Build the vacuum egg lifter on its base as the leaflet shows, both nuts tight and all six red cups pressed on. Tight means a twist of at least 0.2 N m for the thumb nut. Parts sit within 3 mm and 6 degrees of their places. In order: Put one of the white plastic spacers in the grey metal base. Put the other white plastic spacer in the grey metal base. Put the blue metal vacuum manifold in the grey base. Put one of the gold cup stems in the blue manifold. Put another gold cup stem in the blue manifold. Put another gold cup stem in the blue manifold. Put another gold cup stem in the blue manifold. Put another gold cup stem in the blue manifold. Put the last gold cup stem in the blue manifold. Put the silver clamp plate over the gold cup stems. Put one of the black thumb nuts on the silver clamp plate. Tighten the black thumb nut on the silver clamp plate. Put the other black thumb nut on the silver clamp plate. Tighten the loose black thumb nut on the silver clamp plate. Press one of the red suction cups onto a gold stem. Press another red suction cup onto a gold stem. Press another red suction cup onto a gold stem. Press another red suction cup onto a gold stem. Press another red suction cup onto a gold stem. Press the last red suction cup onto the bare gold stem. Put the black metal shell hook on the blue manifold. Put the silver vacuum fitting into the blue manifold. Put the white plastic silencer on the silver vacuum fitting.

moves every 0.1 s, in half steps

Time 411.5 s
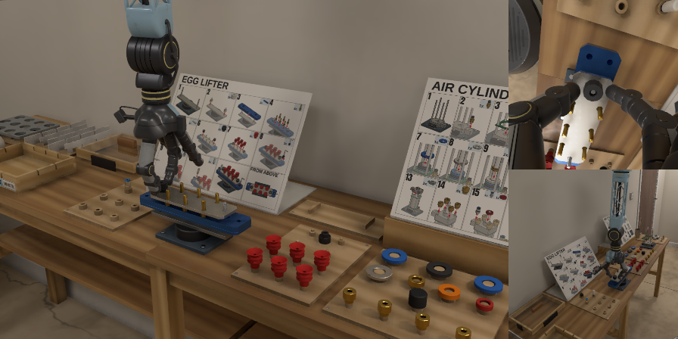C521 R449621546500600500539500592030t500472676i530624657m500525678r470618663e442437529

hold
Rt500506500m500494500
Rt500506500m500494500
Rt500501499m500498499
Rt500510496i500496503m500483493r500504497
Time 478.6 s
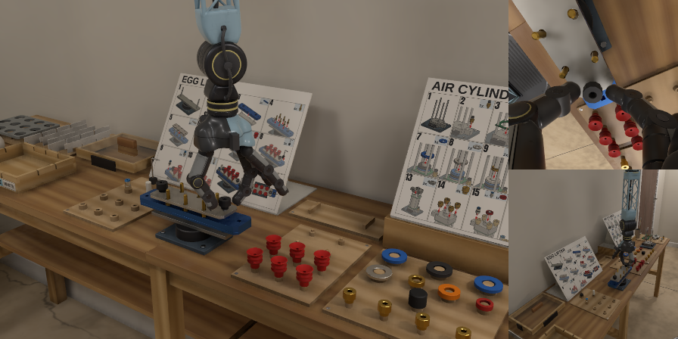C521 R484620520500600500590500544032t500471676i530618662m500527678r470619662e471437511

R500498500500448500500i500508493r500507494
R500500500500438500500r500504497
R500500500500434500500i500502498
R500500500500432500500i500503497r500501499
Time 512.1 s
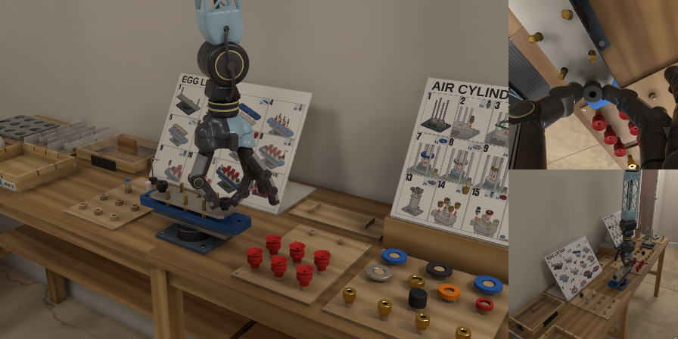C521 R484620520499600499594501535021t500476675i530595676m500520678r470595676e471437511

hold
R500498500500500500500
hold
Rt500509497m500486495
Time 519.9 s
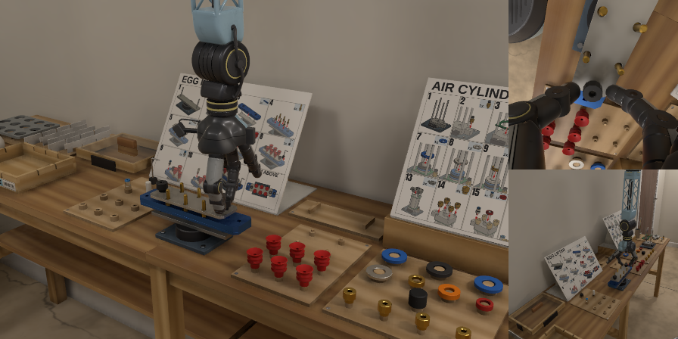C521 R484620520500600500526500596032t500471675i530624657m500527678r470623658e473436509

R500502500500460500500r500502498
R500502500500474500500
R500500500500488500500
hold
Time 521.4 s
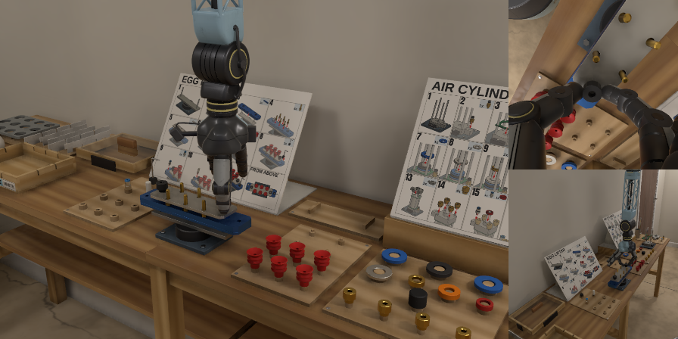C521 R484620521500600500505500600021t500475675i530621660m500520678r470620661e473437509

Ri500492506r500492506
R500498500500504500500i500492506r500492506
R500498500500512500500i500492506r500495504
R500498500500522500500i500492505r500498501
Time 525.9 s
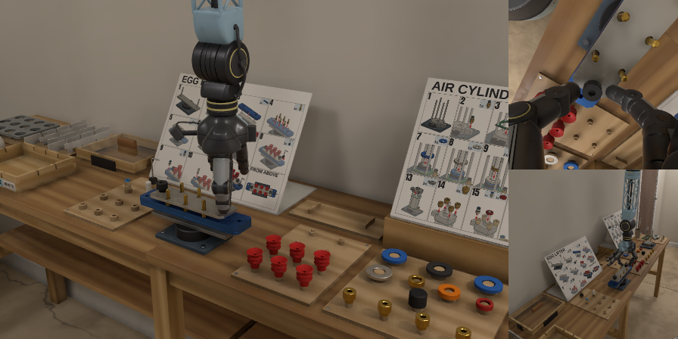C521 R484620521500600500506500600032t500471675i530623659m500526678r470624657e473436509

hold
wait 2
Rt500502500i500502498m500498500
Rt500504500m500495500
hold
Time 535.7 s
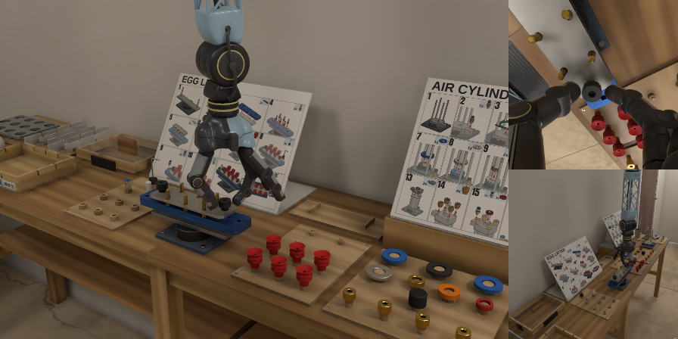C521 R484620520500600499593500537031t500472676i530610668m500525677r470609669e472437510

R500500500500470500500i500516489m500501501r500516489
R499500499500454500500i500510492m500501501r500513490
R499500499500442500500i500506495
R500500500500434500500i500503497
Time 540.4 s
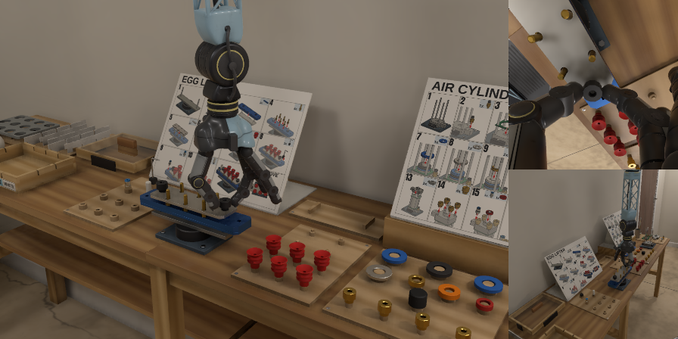C521 R484620520500600499594500535023t500475676i530599675m500521678r470599675e472437510

Rt500499499m500501499
hold
Rt500496500m500504500
Rt500496500m500503500
Rt500497500i500505497m500503500r500505497
Rt500499500i500514491m500502500r500514492
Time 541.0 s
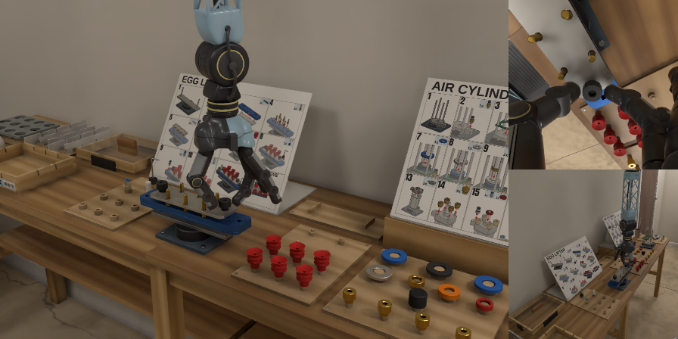C521 R484620520500600499594500535030t500471675i530600674m500525678r470600675e472437510

R500500500500496500500i500519487m500502500r500515491
R500500500500486500500r500513491
R499500499500470500500i500511491r500508494
R499500499500454500500i500507494r500505496
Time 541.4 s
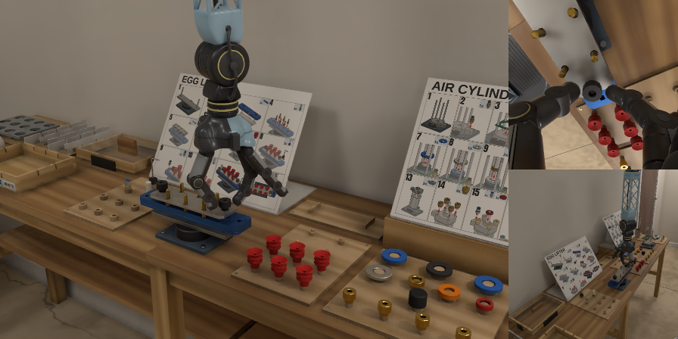C521 R484620520500600499589500545032t500471675i530619661m500526678r470616665e472437510

R500500500500442500500i500505496r500505496
R499500501500436500500r500505496
R499500501500432500500r500505495
R500498500500432500500r500505496
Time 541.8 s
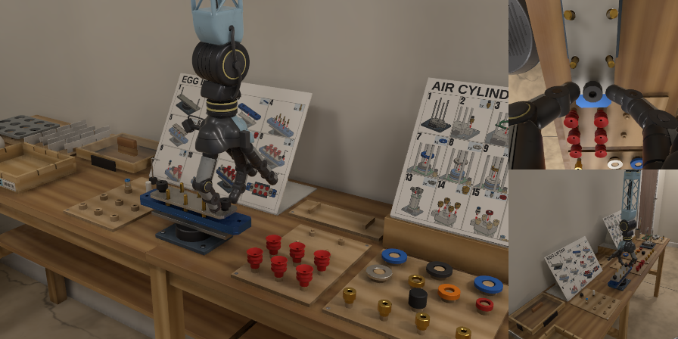C521 R484620521500600500559500581032t500471675i530624657m500526678r470621661e473437509

R501498499500434500500r500505496
R501500499500440500500
R500500500499448501500r500502498
R500500500499460501500i500501499
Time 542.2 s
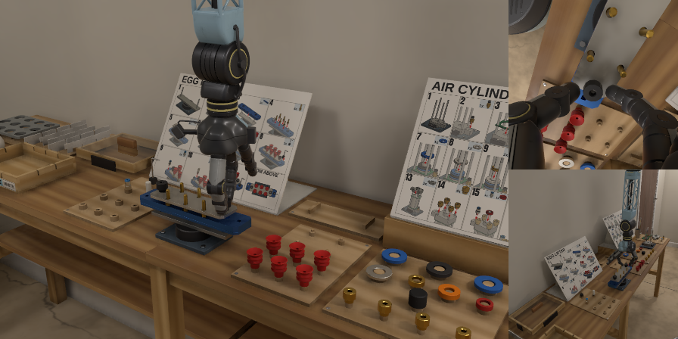C521 R484620520500600499518501598032t500471675i530624657m500526678r470625657e473437509

R500500500500474500500
R500500500500488500500
hold
hold
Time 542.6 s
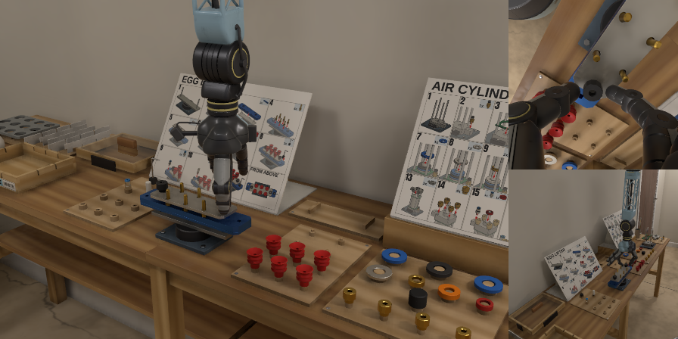C521 R484620520500600499505501600032t500471675i530625656m500526678r470624657e474437508

hold
Rt500503500m500496500
Rt500504500
Rm500496500
Rt500504500m500496500
Rt500504500m500496500
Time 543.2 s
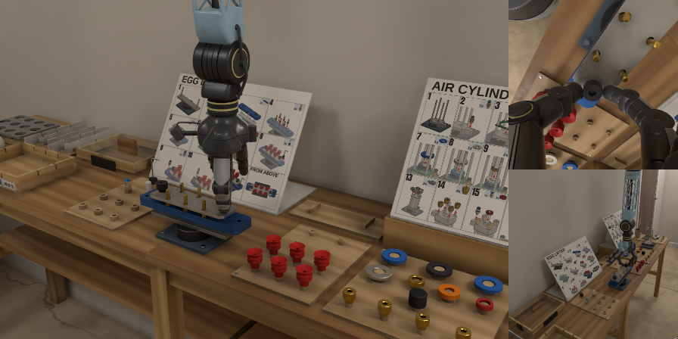C521 R484620520500600499506501600023t500475675i530625656m500521678r470624657e474437508

Rt500499500m500496500
Rt500501500i500499501m500498499
Rt500505499i500495504m500491497r500496503
R499500499t500510497i500493506m500485494r500493506
Rt500511496i500492506m500484494r500492506
R500500500500508500500t500511496i500492506m500483494r500492506
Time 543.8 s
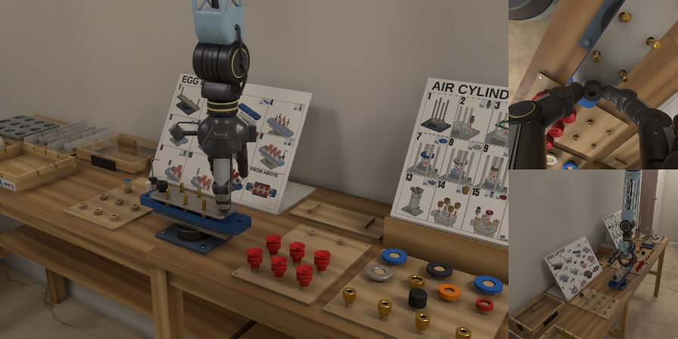C521 R484620520500600499506501600020t500477675i530618662m500520677r470618662e474437508

R500500500500516500500i500492506r500492506
R500500500500528500500i500492505r500492505
R499500499500538500500i500492505r500492505
R499500499500544500500i500492505r500492505
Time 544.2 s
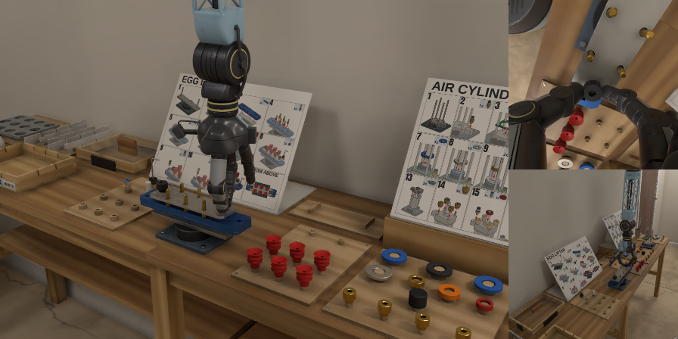C521 R484620520500600499525501597019t500477675i530608669m500519678r470608669e473437509

R500500500500548500500i500492505r500492505
R499500501500550500500i500492505r500492505
R499500501500550500500i500492504r500493503
R497500500500550500500
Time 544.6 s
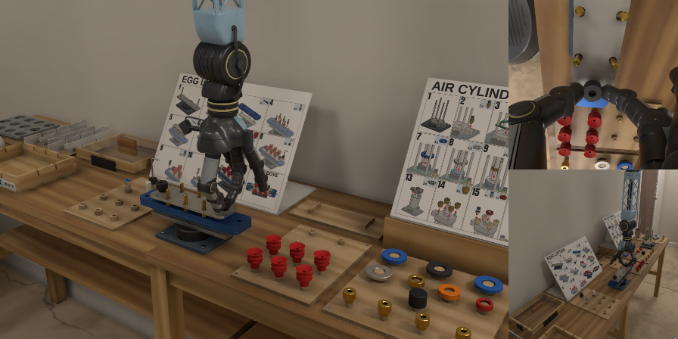C521 R484620520500600499558501581019t500477675i530599675m500519678r470598675e473437509

R497498500500550500500
R497500500500548500500i500498501r500498501
R499500501500546500500
R499500501500542500500
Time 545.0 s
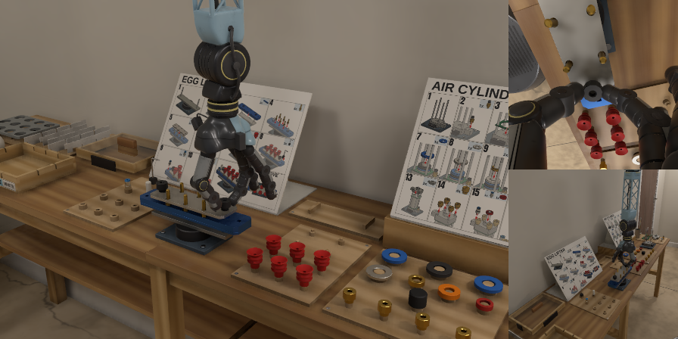C521 R484620520500600500583500555019t500477675i530595676m500519678r470595676e472437510

R499500501500534500500
R499500501500526500500
R499500501500520500500
R499500501500512500500
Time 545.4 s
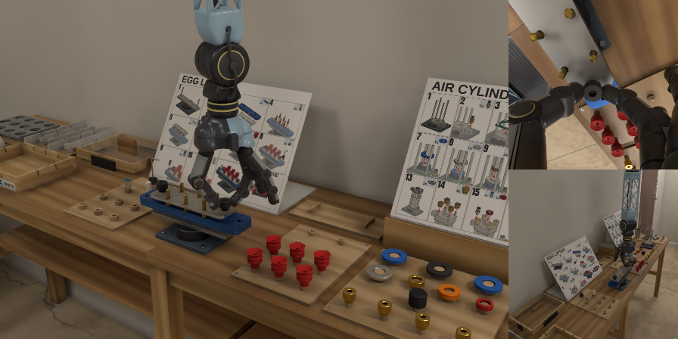C521 R484620520500600499593500536019t500477675i530595676m500519678r470594676e472437510

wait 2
Rt500506498m500490496
Rt500501500m500498500
Rt500499500m500501500
hold
Rt500499500
Rt500499500m500501500
Rt500496500m500504500
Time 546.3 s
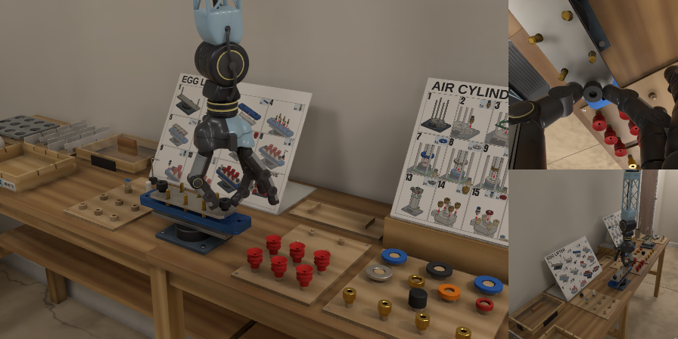C521 R484620520500600500594500534023t500475675i530595676m500522678r470594676e472437510

hold
Ri500504498r500504498
Rt500499500i500516491m500502500r500516491
R500500500500496500500i500517491r500517491
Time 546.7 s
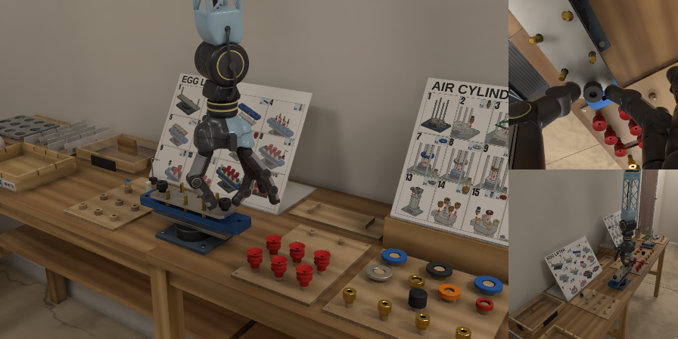C521 R484620520500600500594500535030t500472675i530600674m500525678r470600674e472437510

R500498500500486500500i500516490r500516490
R500498500500472500500t500499500i500515489m500501500r500514490
R500500500500454500500i500511491r500512491
R500502500500440500500i500508494r500508493
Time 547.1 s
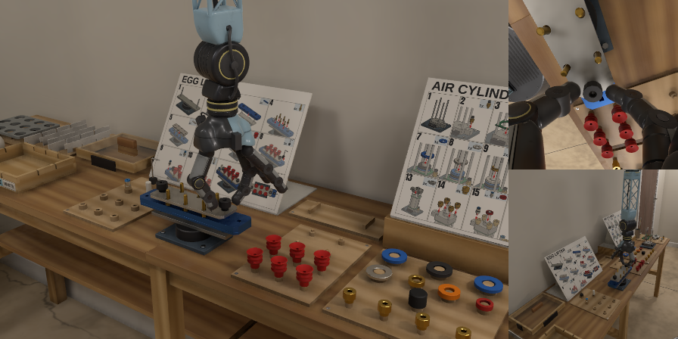C521 R484620521500600500585500553032t500471676i530621660m500527678r470620661e472437510

R500500500500434500500
R501500499500434500500i500502498r500501499
R501500499500432500500r500505496
R500500500500434500500r500505496
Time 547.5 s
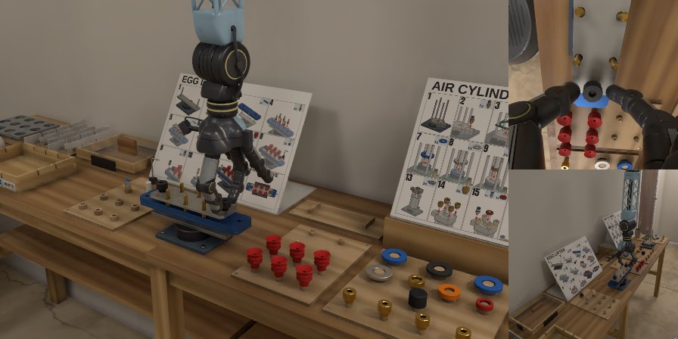C521 R484620520500600500549500587032t500471676i530624657m500527678r470622660e473437509

R500498500500440500500
R500500500500448500500
R500500500500460500500r500501499
R500500500500474500500
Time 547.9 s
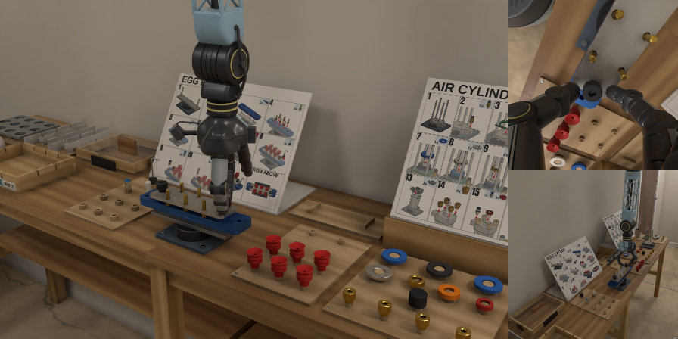C521 R484620520500600500511500599032t500471676i530624657m500527678r470623658e474437508

R500500500500488500500
hold
hold
R500500500500500500500m500499500
Rt500504500m500495500
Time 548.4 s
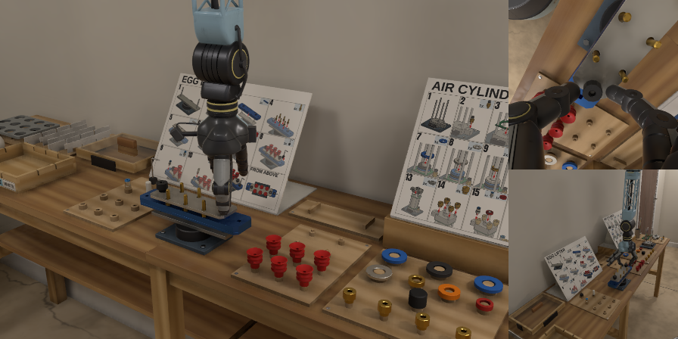C521 R484621520500600500506500600032t500471676i530624657m500526678r470623658e474437508

hold
Rt500504500m500495500
Rt500504500m500495500
Rt500501500m500495500
Rt500502499i500499501m500495498r500501499
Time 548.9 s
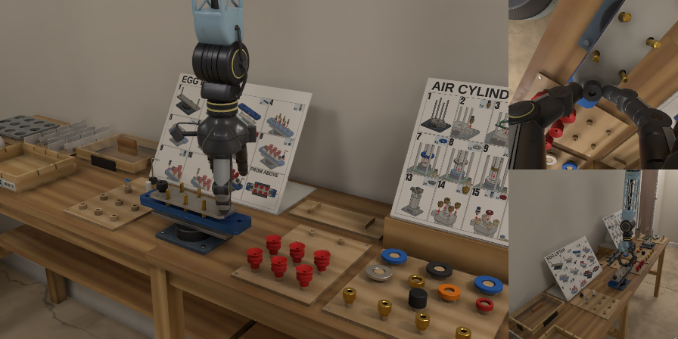C521 R484620521500600500506500600023t500475676i530624657m500521679r470623658e474437508

Rt500506498i500495505m500489496r500498502
Rt500511496i500493506m500483493r500494505
R500498500500508500500i500493506r500491507
R500498500500518500500t500511496i500492506m500483493r500491507
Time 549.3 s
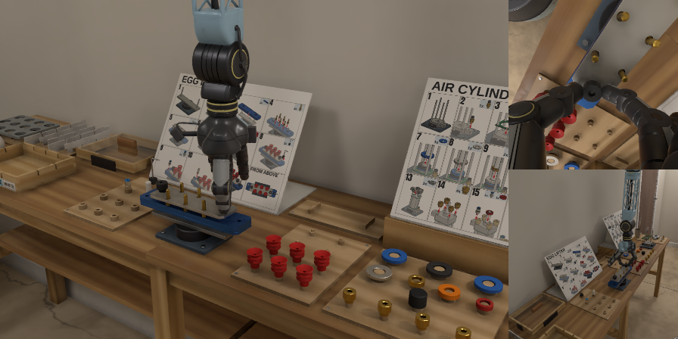C521 R484621521500600500510500600020t500476675i530617663m500519678r470613667e474437508

R500498500500528500500i500492506r500494504
R499498499500538500500i500492506r500498502
R499498499500544500500i500492505
R500498500500548500500i500493504r500501499
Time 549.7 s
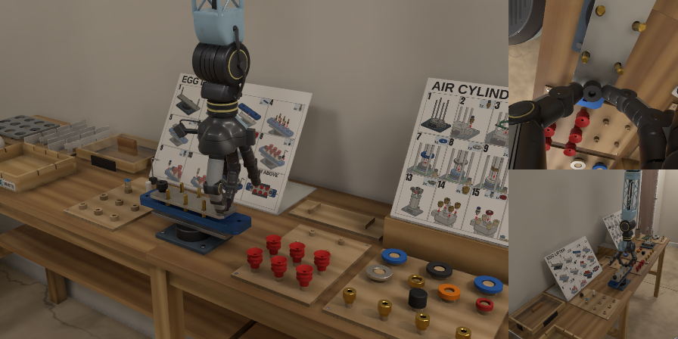C521 R484621521500600500538500593020t500476675i530607671m500519678r470608670e473437509

R500498500500550500500t500511497i500495503r500499501
R500498500500550500500i500494503r500496502
R500498500500548500500
R500498500500548500500
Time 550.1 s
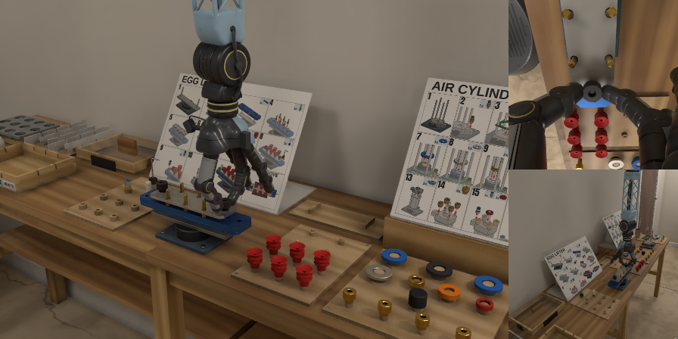C521 R484621520500600500569500573020t500476675i530600674m500519678r470604672e473437509

R500498500500548500500i500496502r500496502
R500498500500548500500i500496502r500495502
R500498500500542500500
R499498501500534500500i500497501r500496502
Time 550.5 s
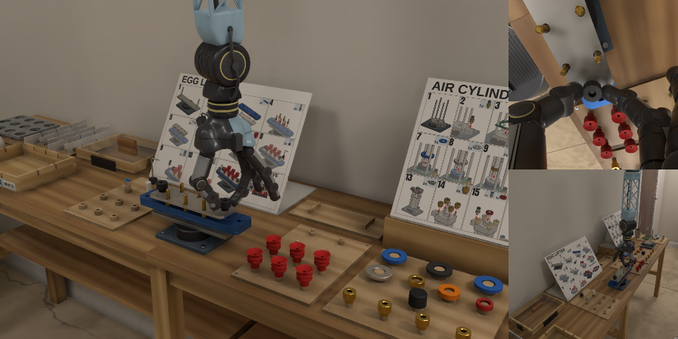C521 R484621520500600499589500546020t500476675i530597676m500519678r470599674e472437510

R499498501500526500500r500495502
R499500501500520500500
R499500501500512500500
hold
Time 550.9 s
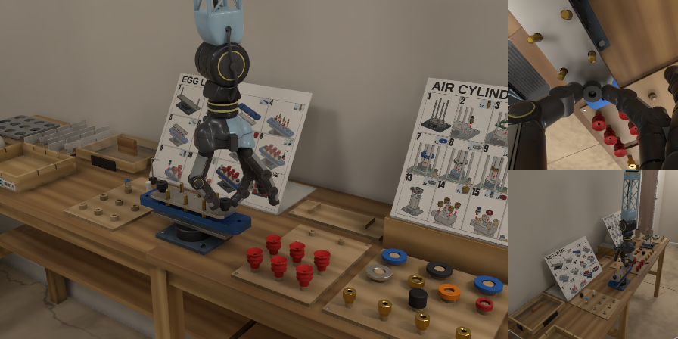C521 R484621520500600499594500534020t500476675i530595676m500519678r470594676e472437510

hold
Rt500506498m500490497
Rt500501500m500498500
Rt500499500m500501500
hold
R500500500t500499499m500500499
Rt500499500m500501500
Rt500496500m500504500
Rt500496500
Rt500497500i500505497m500503500r500506497
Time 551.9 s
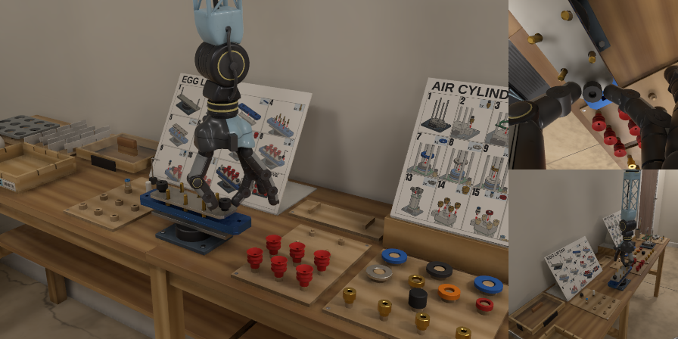C521 R484621521500600499594500535029t500472676i530595676m500524678r470594676e472437510

Rt500499500i500516491m500502500r500518491
R500500500500496500500i500520488r500520489
R500500500500486500500i500519488m500501500r500517489
R500500500500472500500i500514490m500501500r500511491
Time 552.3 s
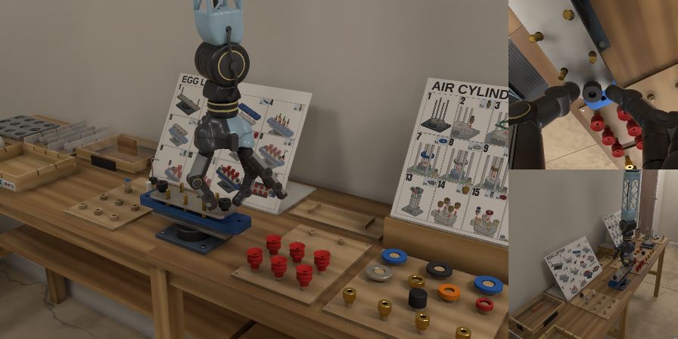C521 R484621521500600499592500539032t500471676i530614665m500526678r470614665e472437510

R500500500500454500500i500509493r500509492
R500498500500440500500i500505496r500507494
R500498500500434500500i500503497
R500500500500434500500
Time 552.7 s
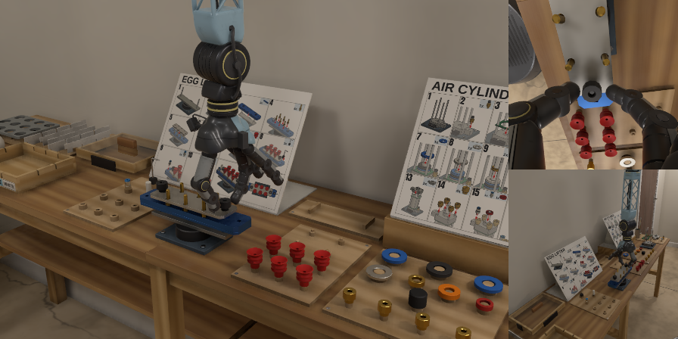C521 R484620521500600500569500572033t500471676i530623658m500527678r470624657e472437509

R500500500500434500500
R500500500500434500500
R499500499500438500500
R499500499500448500500
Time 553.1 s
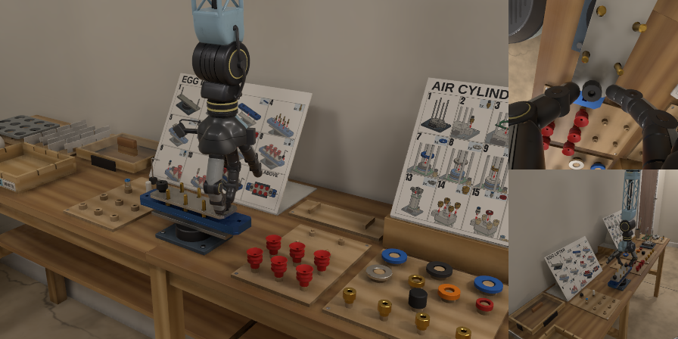C521 R484621521500600500527500596033t500471676i530624657m500527678r470625657e473437509

R500500500500460500500
R500500500500474500500
R500500500500488500500
hold
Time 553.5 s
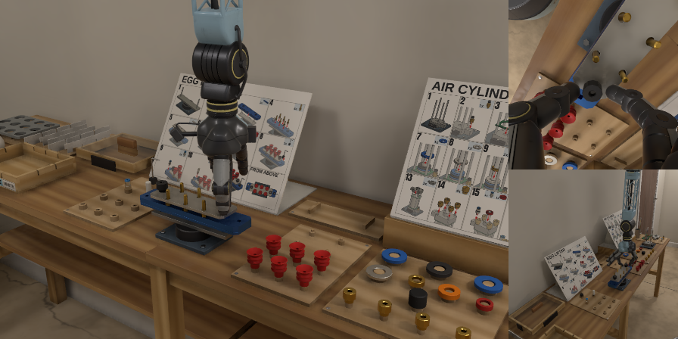C521 R484621520500600500505500600033t500471676i530624657m500527678r470625657e474437508

hold
Rt500502500m500497500
Rt500504500m500495500
Rt500504500m500495500
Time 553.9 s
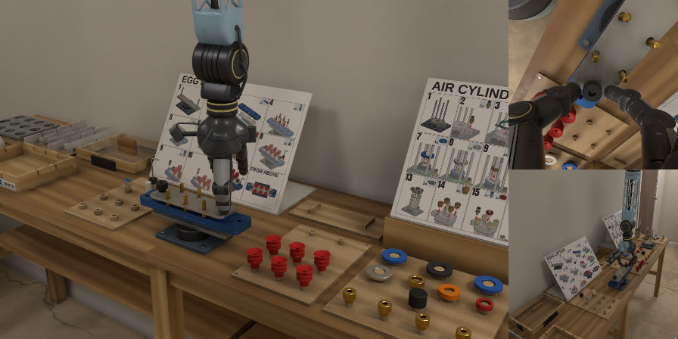C521 R484621521500600500506500600027t500473676i530624657m500523678r470625657e474437508

Rt500504500m500495500
Rt500504500m500495500
Rt500499500m500495500
Rt500501500m500497499
Rt500506498i500498502m500491496r500496504
Rt500511497i500495505m500485494r500493506
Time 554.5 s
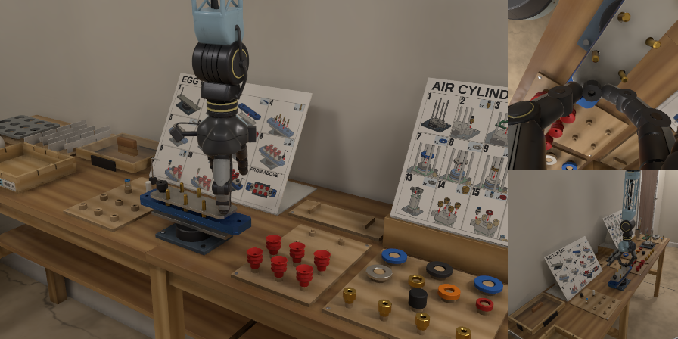C521 R484621521500600500506500600021t500475676i530624657m500519678r470624657e474437508

Rt500512496i500492506m500483493r500493506
R499500499500502500500t500512496i500492506m500483493r500492506
R499500499500512500500i500492506r500492506
R499498499500522500500i500492505m500482493r500492506
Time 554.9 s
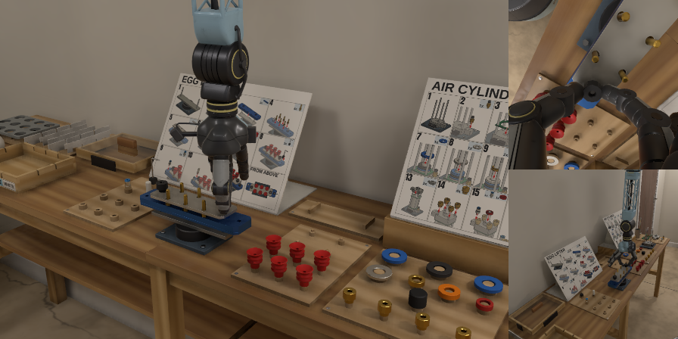C521 R484621520500600500509500600019t500477675i530615664m500519678r470614665e474437508

R499498499500534500500i500492505r500492505
R499500499500542500500i500492505r500492505
R500498497500546500500i500492504r500493504
R501498499500548500500i500492504r500493504
